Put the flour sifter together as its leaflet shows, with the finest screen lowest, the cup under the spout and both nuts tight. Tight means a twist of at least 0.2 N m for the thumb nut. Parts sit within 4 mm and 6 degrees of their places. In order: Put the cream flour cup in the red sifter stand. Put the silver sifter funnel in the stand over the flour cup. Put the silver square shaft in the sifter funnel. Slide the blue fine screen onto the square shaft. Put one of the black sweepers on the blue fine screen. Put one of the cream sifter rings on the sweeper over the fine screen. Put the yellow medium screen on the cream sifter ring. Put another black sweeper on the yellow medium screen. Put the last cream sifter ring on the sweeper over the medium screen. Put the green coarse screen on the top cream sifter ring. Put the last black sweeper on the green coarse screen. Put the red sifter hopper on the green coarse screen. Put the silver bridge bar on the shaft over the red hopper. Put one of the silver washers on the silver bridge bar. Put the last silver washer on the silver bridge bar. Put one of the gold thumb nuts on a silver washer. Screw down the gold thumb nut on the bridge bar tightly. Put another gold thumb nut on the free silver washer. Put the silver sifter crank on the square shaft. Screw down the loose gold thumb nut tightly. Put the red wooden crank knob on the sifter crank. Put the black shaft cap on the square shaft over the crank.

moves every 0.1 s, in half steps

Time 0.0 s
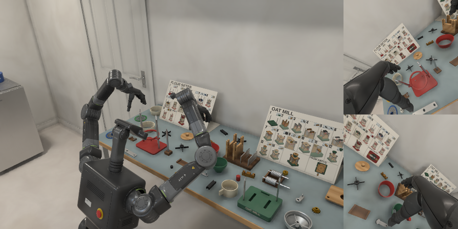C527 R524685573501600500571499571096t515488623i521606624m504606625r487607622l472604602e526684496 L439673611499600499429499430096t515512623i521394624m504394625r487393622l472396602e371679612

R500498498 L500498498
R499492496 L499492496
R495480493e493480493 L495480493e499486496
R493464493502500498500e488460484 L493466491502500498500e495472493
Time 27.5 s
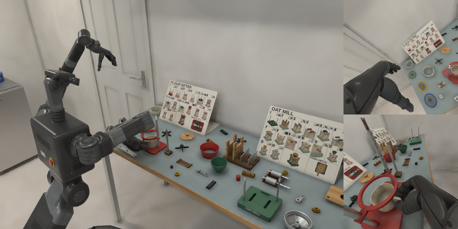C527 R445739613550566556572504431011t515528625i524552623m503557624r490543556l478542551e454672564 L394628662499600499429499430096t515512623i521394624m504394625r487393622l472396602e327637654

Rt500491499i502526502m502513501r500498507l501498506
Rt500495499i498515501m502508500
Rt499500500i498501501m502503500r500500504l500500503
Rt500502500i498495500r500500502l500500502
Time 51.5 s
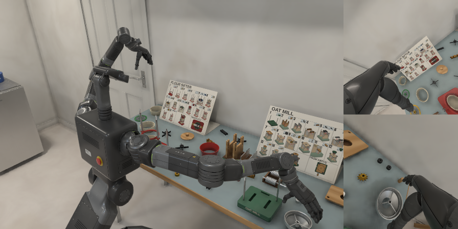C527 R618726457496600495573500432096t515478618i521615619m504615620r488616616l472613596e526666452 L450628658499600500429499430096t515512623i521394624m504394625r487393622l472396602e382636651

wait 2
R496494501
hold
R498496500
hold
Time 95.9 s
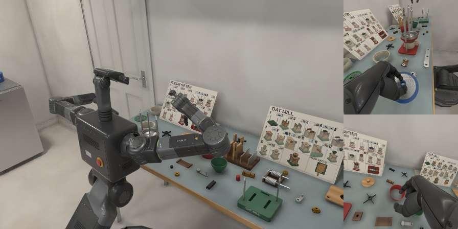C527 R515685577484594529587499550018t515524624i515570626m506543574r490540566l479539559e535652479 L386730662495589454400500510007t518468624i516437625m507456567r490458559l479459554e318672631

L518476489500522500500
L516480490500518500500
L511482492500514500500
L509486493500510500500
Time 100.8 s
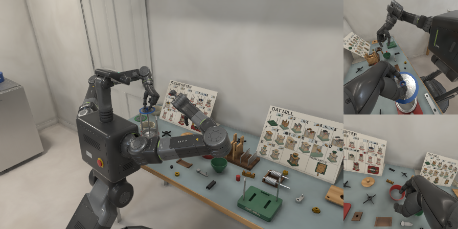C527 R515685577484594529587499550018t515524624i515570626m506543574r490540566l479539559e536653479 L453682623468588464427502569007t517469624i515438625m507456566r490459559l478460554e376651655

L498502498502500502500
L498504498504500503500
L500508500
L498510500502500502500
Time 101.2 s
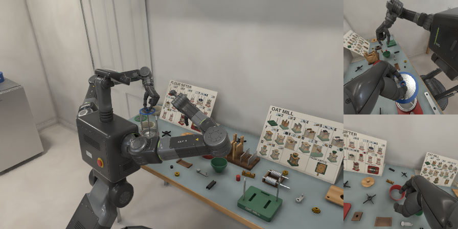C527 R515685577484594529587499550018t515524624i515570626m506543574r490540566l479539559e536653479 L453684623467588466427499568007t517469624i515438625m507456566r490459559l478460554e377651655

L498512500
L498512498
L498512498
L498512500
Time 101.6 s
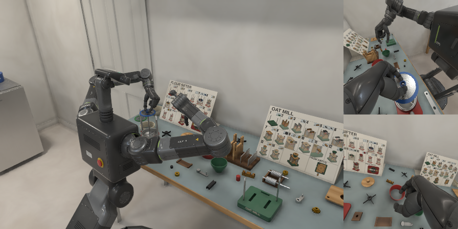C527 R515685577484594529587499550018t515524624i515570626m506543574r490540566l479539559e536653479 L453687623466588466427499569007t517469624i515438625m507456566r490459559l478460554e377652656

L498512500
L498512498
L498512498
L498510498
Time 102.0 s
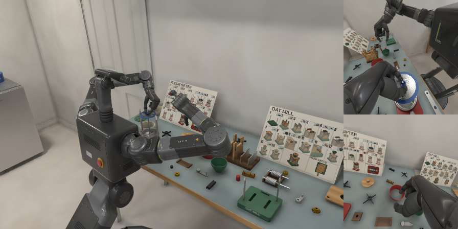C527 R515685577484594529587499550018t515524624i515570626m506543574r490540566l479539559e536653479 L453690623466588466427499569007t517469624i515438625m507456566r490459559l478460554e377654656

L498510498
L498508500
L498508500
hold
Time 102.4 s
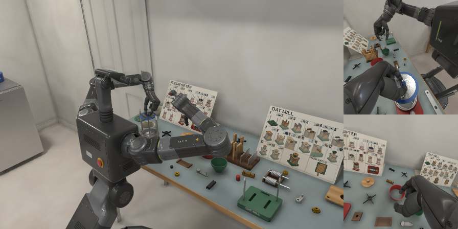C527 R515685577484594529587499550018t515524624i515570626m506543574r490540566l479539559e536653479 L453692623466588466427499568007t517469624i515438625m507456566r490459559l478460554e377655656

L498502498
hold
hold
hold
L498502500
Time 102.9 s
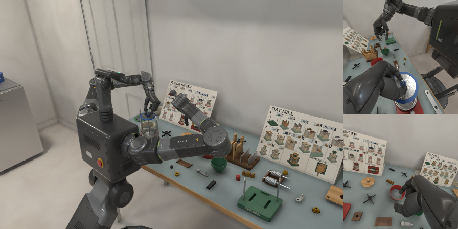C527 R515685577484594529587499550018t515524624i515570626m506543574r490540566l479539559e536653479 L453692623466588466427499568007t517469624i515438625m507456566r490459559l478460554e377655656

L498510500
L498520498e498504502
L498528498
L498534498
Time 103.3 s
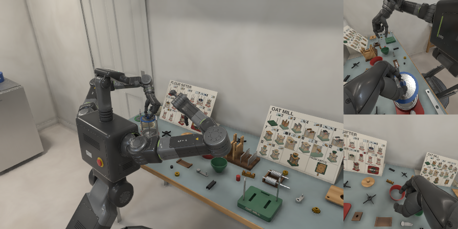C527 R515685577484594529587500550018t515524624i515570626m506543574r490540566l479539559e536653479 L453697623466588466427499569007t517469624i515438625m507456566r490459559l478460554e377656657

L498540500
L498542500
L498542500e498514502
L496540497
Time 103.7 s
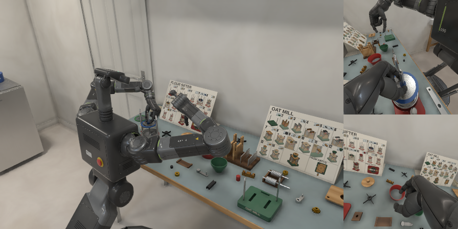C527 R515685577484594529587499550018t515524624i515570626m506543574r490540566l479539559e536653479 L453706623466588466427499568007t517469624i515438625m507456566r490459559l478460554e377660657

L498538498
L496542497
L498538500
L498532500
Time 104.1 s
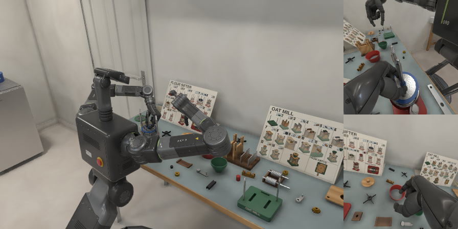C527 R515685577484594529587500550018t515524624i515570626m506543574r490540566l479539559e536653479 L453715623466588466427499569007t517469624i515438625m507456566r490459559l478460554e377664658

L498524500e500506502
L498514498
L498508498
hold
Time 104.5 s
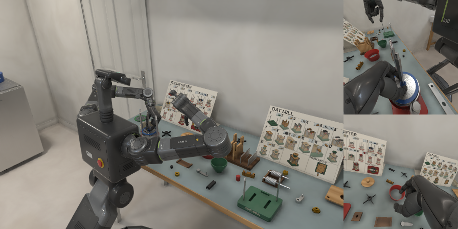C527 R515685577484594529587499550018t515524624i515570626m506543574r490540566l479539559e536654479 L453718623466588466427499568007t517469624i515438625m507456566r490459559l478460554e377665658

hold
hold
hold
L500500498
L498504498
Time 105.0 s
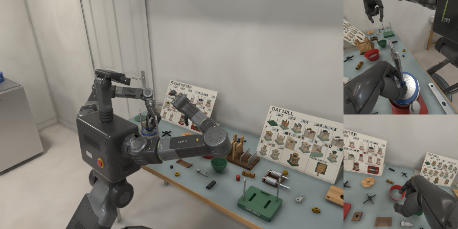C527 R515685577484594529587499550018t515524624i515570626m506543574r490540566l479539559e536654479 L453718623466588466427499568007t517469624i515438625m507456566r490459559l478460554e377665658

L498506500
L498508500
L500510500
L500512498
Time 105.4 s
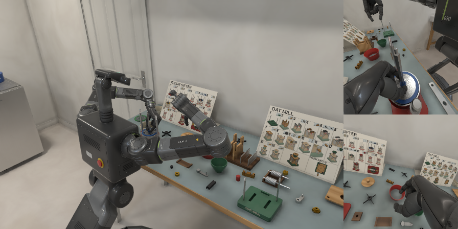C527 R515685577484594529587499550018t515524624i515570626m506543574r490540566l479539559e536654479 L453720623466588466427499569007t517469624i515438625m507456566r490459559l478460554e377666658

L498510498
L498508498
L498506500
hold
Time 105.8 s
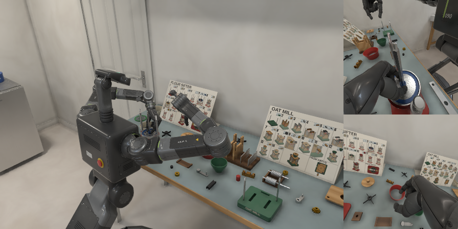C527 R515685577484594529587499550018t515524624i515570626m506543574r490540566l479539559e536654479 L453723623466588466427499568007t517469624i515438625m507456566r490459559l478460554e377667658

hold
Lt500497499
Lt500499500i500501500
Lt500501500i500499500
Lt500502500i500498500
Lt500502500i500498500
Lt500503500i500497500
Lt500506500i500493500m500500501r500500501l500500501
Lt499508500i499489500m500501503r500500502l500500502
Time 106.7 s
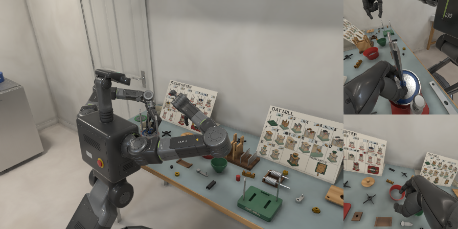C527 R515685577484594529587499550018t515524624i515570626m506543574r490540566l479539559e536654479 L453723623466588466427499568013t517472624i516434624m507455566r490459559l478460554e377667658

Li499489501m500501504r500500503l500500503
Li499491501m499500505r500499503
Lt499502500i500493501m499500505r500500502
Lr500500502l500500502
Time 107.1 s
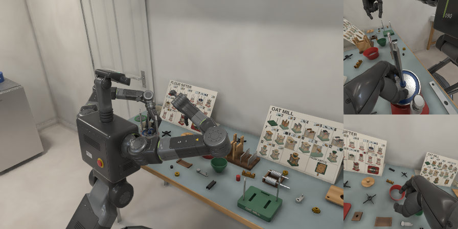C527 R515685577484594529587499550018t515524624i515570626m506543574r490540566l479539559e536654479 L453722623466588466427499568023t516479624i515425625m506456572r490458563l478460557e377667658

hold
Li499498500m500500501r500500502
Li499499500r500501502l501501502
Li499500500
Re499492496 L500496500r500501501e502490498
L502488502i499501500
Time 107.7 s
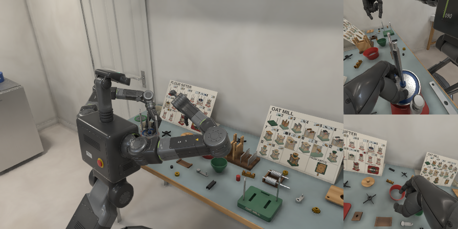C527 R515685577484594529587500550018t515524624i515570626m506543574r490540566l479539559e536653479 L453722623466588466427499568025t515479624i515423625m506456574r490459566l479461560e378667658

L507478505i500502500
R498500498 L511470510i500503500
L519468519i501503500
L530478531
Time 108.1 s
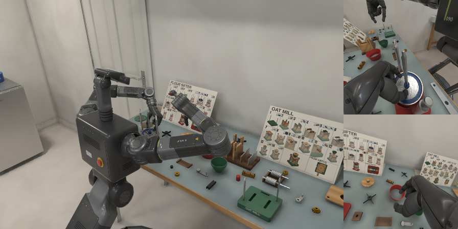C527 R515685577484594529587500550018t515524624i515570626m506543574r490540566l479539559e535653479 L455717626466588466427499568024t515479624i515425625m506456574r490460566l479461560e380665658

L536488540i500502500
L539492545e545498495
L539496545500498500500
L536498542500496500500
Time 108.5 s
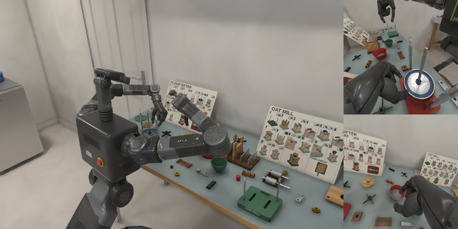C527 R515685577484594529587499550018t515524624i515570626m506543574r490540566l479539559e535653479 L464716635467588466427499568023t515479624i515426625m506456574r490460566l479461560e389665657

L526504539500488498500
L519510533500478498500
L511518532500470500500e486502502
L509518532502468500500
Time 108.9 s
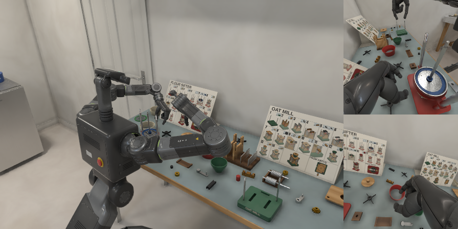C527 R515685577484594529587499550018t515524624i515570626m506543574r490540566l479539559e535652479 L468718643472588461418499557023t515479624i515426625m506456574r490460566l479461560e391666657

L509518532502466498500
L510520528500466498500
L509518530500466498500
L509518530502466498500
